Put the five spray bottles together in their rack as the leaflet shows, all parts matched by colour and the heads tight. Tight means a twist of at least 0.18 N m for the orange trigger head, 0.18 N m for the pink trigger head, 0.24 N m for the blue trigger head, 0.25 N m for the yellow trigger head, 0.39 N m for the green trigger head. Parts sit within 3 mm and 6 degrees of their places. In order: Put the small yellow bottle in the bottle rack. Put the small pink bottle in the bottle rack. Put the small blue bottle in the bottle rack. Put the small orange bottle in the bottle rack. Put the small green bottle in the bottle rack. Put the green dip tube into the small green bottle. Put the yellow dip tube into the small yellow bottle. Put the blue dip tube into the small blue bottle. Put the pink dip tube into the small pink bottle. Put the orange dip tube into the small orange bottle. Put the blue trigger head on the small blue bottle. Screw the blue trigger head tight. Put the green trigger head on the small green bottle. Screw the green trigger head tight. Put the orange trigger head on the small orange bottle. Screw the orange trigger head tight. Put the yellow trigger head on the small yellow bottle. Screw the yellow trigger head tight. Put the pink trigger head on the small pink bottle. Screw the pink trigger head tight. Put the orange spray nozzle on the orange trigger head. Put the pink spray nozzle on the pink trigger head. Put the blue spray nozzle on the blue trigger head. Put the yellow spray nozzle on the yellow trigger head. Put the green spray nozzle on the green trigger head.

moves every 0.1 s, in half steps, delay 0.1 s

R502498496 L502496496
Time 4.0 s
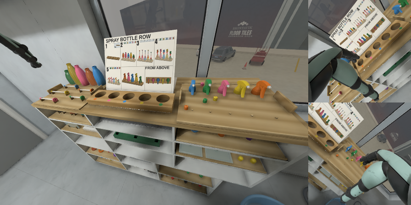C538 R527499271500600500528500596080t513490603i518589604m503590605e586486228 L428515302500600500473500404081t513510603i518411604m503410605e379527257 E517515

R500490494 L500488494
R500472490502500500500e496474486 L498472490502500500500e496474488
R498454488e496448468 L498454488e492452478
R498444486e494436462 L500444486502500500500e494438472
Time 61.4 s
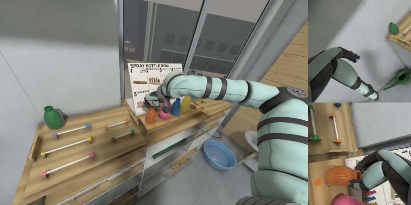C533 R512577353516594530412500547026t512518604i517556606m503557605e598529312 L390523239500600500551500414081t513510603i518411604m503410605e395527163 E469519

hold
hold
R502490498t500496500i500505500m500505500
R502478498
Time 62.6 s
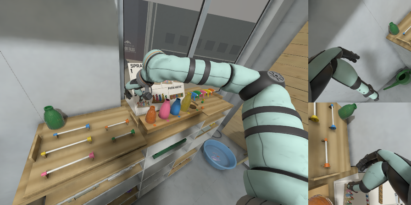C533 R486564348512594533405500533040t512513604i518566606m503565605e574522319 L390523239500600500551500414081t513510603i518411604m503410605e396527163 E469519

R395498481502482502500
R395498479502482502500e406502512
R395498479502482502500e402504506
R395498481502482502500e400508500
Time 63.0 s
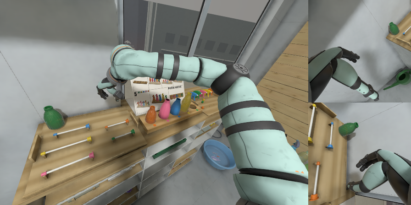C533 R465564343508593535402500521040t512513604i518566606m503565605e558522321 L391523239500600500551500414081t513510603i518411604m503410605e396527163 E469519

R395498483502482502500e402518496
R397498483502482502500e402526492
R397498483502482502500e399526483
R397500481502482502500e397528473
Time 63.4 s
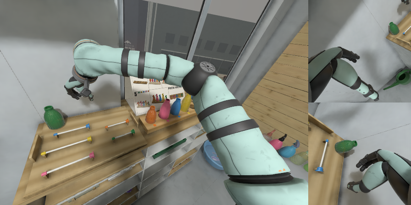C533 R438564337503593536400501506040t512513604i518566606m503565605e531525317 L391523238500600500551500414081t513510603i518411604m503410605e396527163 E469519

R397506481502482502500
R399516483502482504500
R415526486502484504500
R440526491504488502500
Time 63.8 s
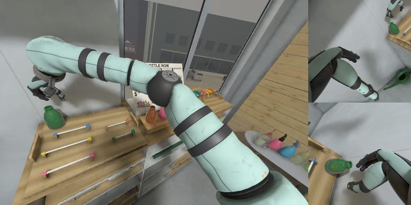C533 R415567332498593536400501493040t512513604i518566606m503565605e509534306 L391523238500600500551500414081t513510603i518411604m503410605e396527163 E469519

R464518494502492502500
R488506497
hold
R506498502502500502500
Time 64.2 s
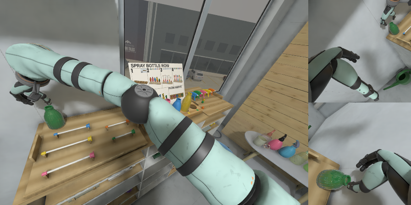C533 R408570331496593537401500488040t512513604i518566606m503565605e503537301 L391523239500600500551500414081t513510603i518411604m503410605e396527163 E469519

hold
R504498498
R506502498
R508512504
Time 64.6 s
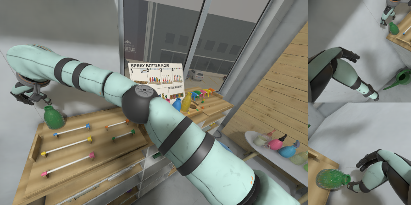C533 R408570331495593537401500488040t512513604i518566606m503565605e504538302 L391523239500600500551500414081t513510603i518411604m503410605e396527163 E469519

R508524510
R511534512
R509532512t501503500i500498500
R506522508t501508499i500495499m500498500
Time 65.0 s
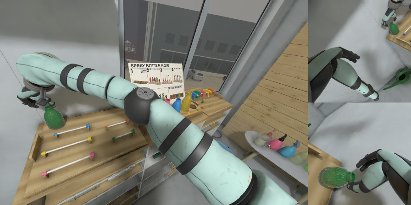C533 R409577333495593537401500488040t512513604i518566606m503565605e504542304 L391523239500600500551500414081t513510603i518411604m503410605e396527163 E469519

R504510502t501502500i500498500m500499500
Rt500499500m500499500
hold
Rt500502500i500497500m500498500
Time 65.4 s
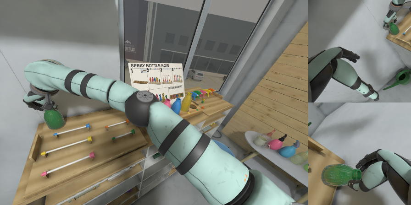C533 R408580334495593537401500488035t513516604i518563606m503564605e504543304 L391523238500600500551500414081t513510603i518411604m503410605e396527163 E469519

Rt500504500i500494500m500495500
Ri500494500
Rt500504500i500494500m500495500
Rt500503500i500494500m500496500
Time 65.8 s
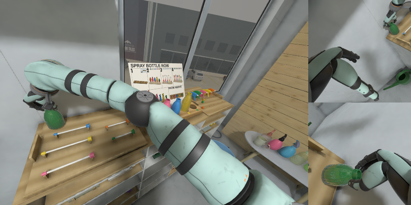C533 R408580334495593537401500488027t513519604i517558606m503560605e504543304 L391523239500600500551500414081t513510603i518411604m503410605e396527163 E469519

Rt500503500i500494500m500496500
Rt500499500i500499499m500495500
Ri500500499
Rm500495500
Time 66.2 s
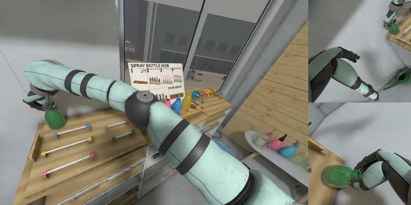C533 R408580334495593537401500488022t513520605i518554605m503554605e504543304 L391523239500600500551500414081t513510603i518411604m503410605e396527163 E469519

Rt500502500i500499500m501500500
Rt500507499i500497500m500500499
Rt500508498i500496499m500500499
Rt500506499i500497499
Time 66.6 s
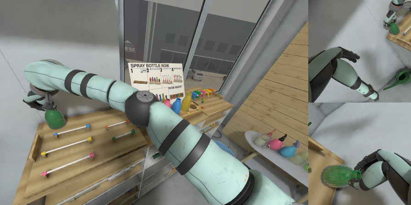C533 R408580334495593537401500488020t513521604i518554605m503554605e504543304 L391523239500600500551500414081t513510603i518411604m503410605e396527163 E469519

Ri500496499m500497499
Rt500506499i500495499
hold
Rt501508499
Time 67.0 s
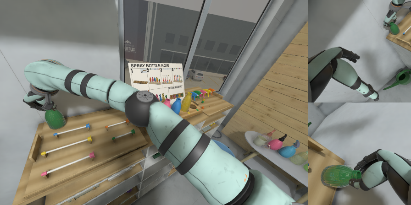C533 R408580334495593537401500488020t513521604i518553605m503554605e504543304 L391523239500600500551500414081t513510603i518411604m503410605e396527163 E469519

Rm500497499
hold
R506496498
R508496498
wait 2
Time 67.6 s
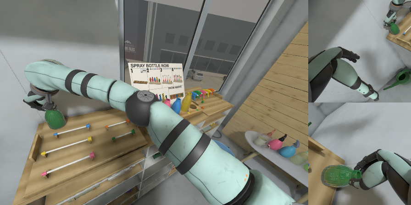C533 R409579334495593537401500488019t513521605i518553605m503554605e505542305 L391523239500600500551500414081t513510603i518411604m503410605e396527163 E469519

hold
R506486498
R508470496
R512450489
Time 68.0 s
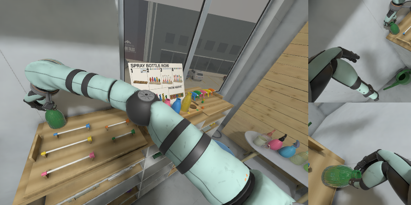C533 R409579334495593537401500488019t513521605i518553605m503554605e505542305 L391523239500600500551500414081t513510603i518411604m503410605e396527163 E469519

R517436483500502500500e510462498
R533430472500506500500e530446509
R550428462500508500500t500508498i499494498
R564428455500510500500t500509497m501496499
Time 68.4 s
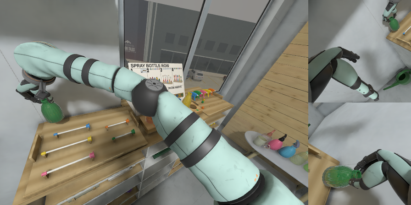C533 R413566331496593538401500490019t513521605i518553605m503554605e510533306 L391523239500600500551500414081t513510603i518411604m503410605e396527163 E469519

R572430451500514500500t501510497i499493498
R574430447498516498500t501511497
R574432447498514498500
R574430447500514498500
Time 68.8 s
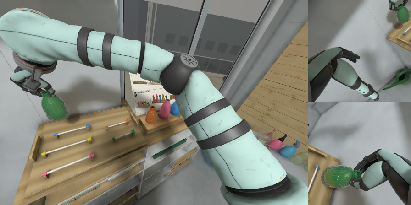C533 R430550320500592538400499501019t513521604i517553605m504554605e528515310 L391523239500600500551500414081t513510603i518411604m503410605e396527163 E469519

R574430447498514498500
R574432449498514498500e551442474
R574434453498514498500
R579442468498516498500
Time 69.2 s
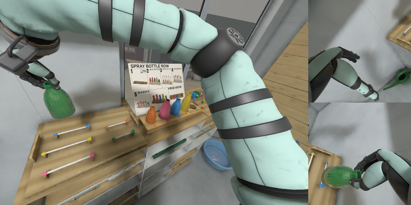C533 R446536310504592538401499512019t513522604i517553605m504554605e541502306 L391523239500600500551500414081t513510603i518411604m503410605e396527163 E469519

R584456490500516498500
R589474518500514498500
R594488540500514498500
R596494550498514500500
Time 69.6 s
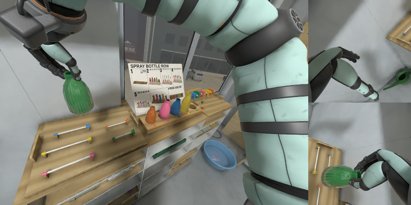C533 R465528311508592537403499522019t513522604i517553605m504554605e558500306 L390523239500600500551500414081t513510603i518411604m503410605e396527163 E469519

R598496552498514500500
R598496554500516498500
R596496554500516498500
R596496554500514498500
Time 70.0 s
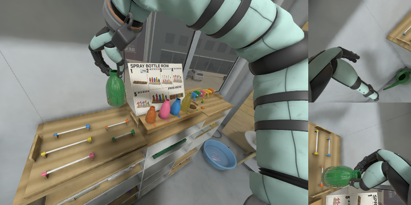C533 R483528322511593536405499532019t513522604i517553605m504554605e572503308 L390523239500600500551500414081t513510603i518411604m503410605e395527163 E469519

R598498554500514498500e570526489
R598498554500516498500
R598496554500516498500
R598496554500514498500
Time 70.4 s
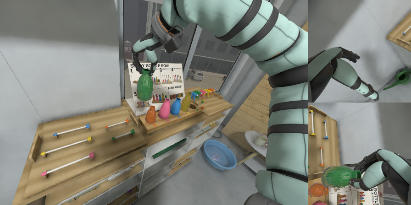C533 R506528337516593534410500543019t513522604i517553605m504554605e591511306 L390523239500600500551500414081t513510603i518411604m503410605e395527163 E469519

R597498554500514498500
R597498554500516498500
R597496554502516500500
R597496554502514500500
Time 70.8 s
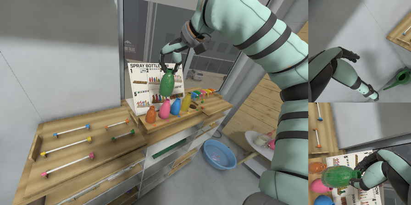C533 R524528348519593532414500552019t513522604i517553605m504554605e600517304 L390523239500600500551500414081t513510603i518411604m503410605e395527163 E469519

R598498552500514498500
R596498552500516498500
R597496554502516498500
R597496554502514498500
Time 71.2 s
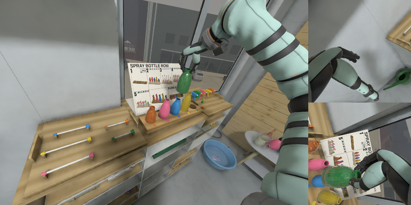C533 R547528363523593529422500562019t513522604i517553605m504554605e608524300 L390523239500600500551500414081t513510603i518411604m503410605e395527163 E469519

R594498552502514500500
R590504552500516500500
R584512550500514498500
R570534549502514498500
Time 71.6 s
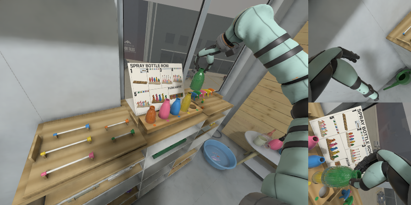C533 R567529376526593526429500570019t513522604i517553605m504554605e610526300 L390523239500600500551500414081t513510603i518411604m503410605e395527163 E469519

R554558548502516500500
R544576548502516500500
R538586546502514498500
R534590545502514498500
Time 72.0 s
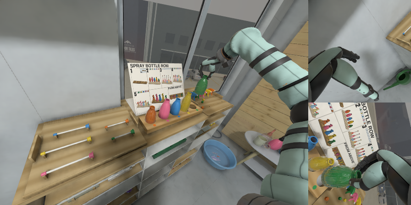C533 R579544387529593523437500578019t513522604i517553605m504554605e611530300 L390523239500600500551500414081t513510603i518411604m503410605e395527163 E469519

R532588545502514500500
R530582539502512500500e491504512
R523572531502510500500e489500515
R515550519502506500500
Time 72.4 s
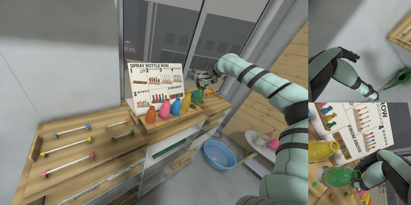C533 R585561396531593520444501583019t513522604i517553605m504554605e611531301 L390523239500600500551500414081t513510603i518411604m503410605e395527162 E469519

R508532508
R502512502
hold
R498496498
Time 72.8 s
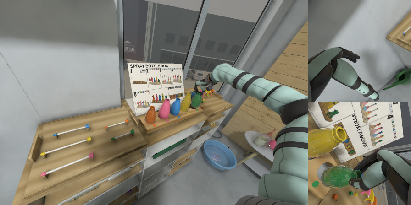C533 R587570400532593520447500585019t513522604i517553605m504554605e610532302 L390523239500600500551500414081t513510603i518411604m503410605e395527163 E469519

hold
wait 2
R498496498
R496496498
hold
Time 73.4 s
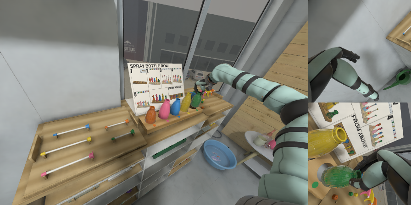C533 R586570400532593520447500585019t513522604i517553605m504554605e609532303 L390523239500600500551500414081t513510603i518411604m503410605e395527163 E469519

R498496496
hold
hold
R496500498
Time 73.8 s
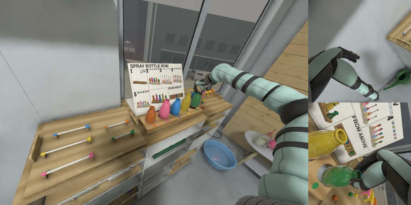C533 R586570399532593520447500584019t513522604i517553605m504554605e610532303 L390523239500600500551500414081t513510603i518411604m503410605e395527163 E469519

R492504496
R490508496
R490514496
R496520496500500502500
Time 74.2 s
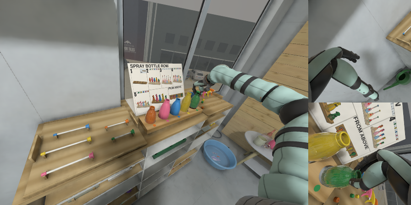C533 R584572399532593520447500585019t513522604i517553605m504554605e609532303 L390523239500600500551500414081t513510603i518411604m503410605e395527163 E469519

R502522498498502504500
R506522500498500506500
R508522500498500508500
R506516500498500506500
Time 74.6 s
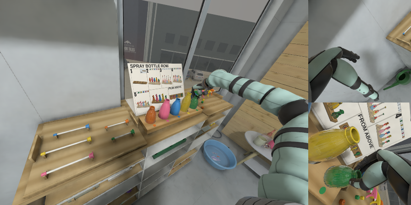C533 R585578400528594518447499585019t513522604i517553605m504554605e610533303 L390523239500600500551500414081t513510603i518411604m503410605e395527163 E469519

R502510500
R500504498
hold
hold
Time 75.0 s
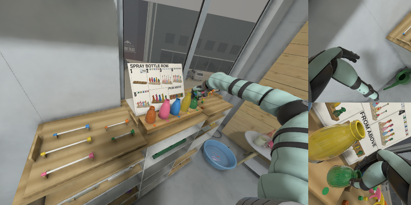C533 R585580400527595518447499585019t513522604i517553605m504554605e609533303 L390523239500600500551500414081t513510603i518411604m503410605e395527163 E469519

hold
Rt501505499i500496499m500498499
Rt501500500i500499500m500499500
Rt500499500i500501500m500501500
Rt500499500i500502500m500502500
Rt500498500i500503500m500503500
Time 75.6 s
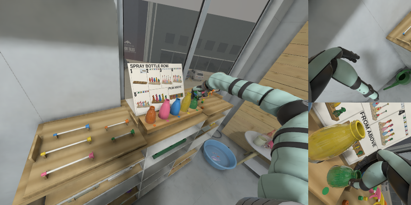C533 R585580400527595518447499585021t513520604i517554605m504554605e609533303 L390523239500600500551500414081t513510603i518411604m503410605e395527163 E469519

Rt500497500i500503500m500503500
Rt500496500i500506500m500505500
Rt499499500
Rm500503500
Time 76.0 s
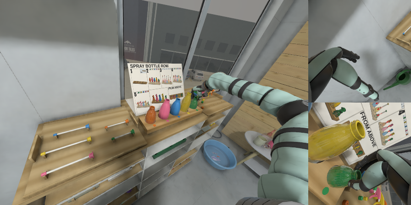C533 R585580400527595518447499585028t513517604i518558605m504558605e609533303 L390523239500600500551500414081t513510603i518411604m503410605e395527163 E469519

hold
R500490498t500496500i500505500m500505500
R500480496
R500462496
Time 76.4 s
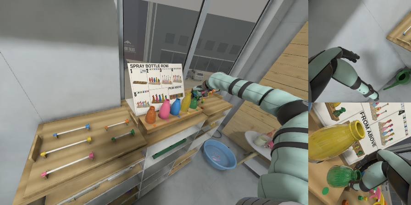C533 R585579400527595518447499585035t512515604i518563605m504563605e610533303 L390523239500600500551500414081t513510603i518411604m503410605e395527163 E469519

R500438498
R500430498
R500440498
R500460498
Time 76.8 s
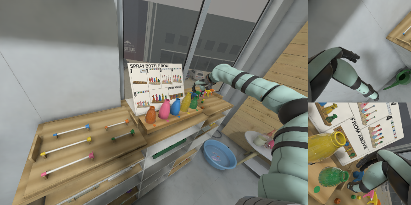C533 R585567400527595518447499585040t513513604i518566605m504565605e609531304 L390523239500600500551500414081t513510603i518411604m503410605e395527163 E469519

R500482498
hold
hold
R500496496 B496500497
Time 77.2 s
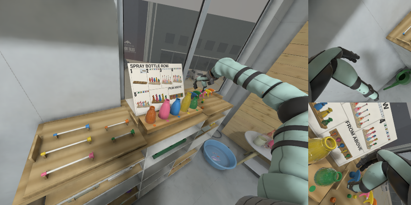C533 R585564400527595518447499585040t513513604i518566605m504565605e608531304 L390523239500600500551500414081t513510603i518411604m503410605e395527163 E469519

B484500490
R504494494500500502500 B471499482
B467499479
B474499483
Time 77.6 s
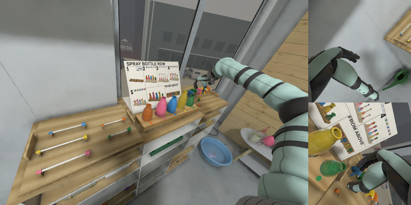C534 R586564399527595517447500585040t513513604i518566605m504565605e611530301 L391523238500600500551500414081t513510603i518411604m503410605e397527161 E469519

hold
hold
hold
hold
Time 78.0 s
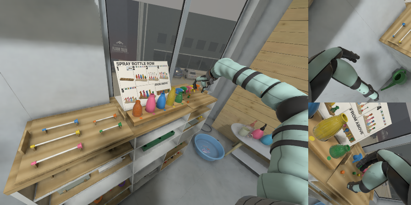C533 R584564400527595518447499585040t513513604i518566605m504565605e607531305 L390523239500600500551500414081t513510603i518411604m503410605e395527163 E469519

hold
hold
hold
hold
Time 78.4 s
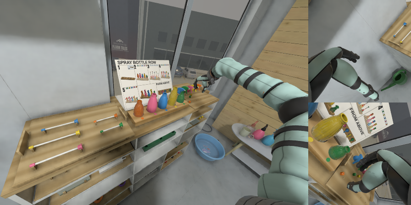C533 R585564400526595518447499585040t513513604i518566605m504565605e608531304 L390522239499600501551501414081t513510603i518411604m503410605e395527163 E469519

R496500502
hold
hold
Rt500497501i499504501m500496498
